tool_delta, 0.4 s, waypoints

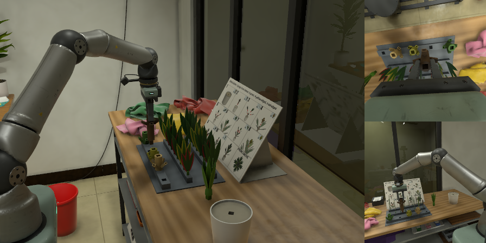R -131 518 1376, 0 100 -1, -24 1 97, 26. Base. Camera 703, -1 37 93, 100 2 0

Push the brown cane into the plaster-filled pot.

R485407464501501509474 B500500500
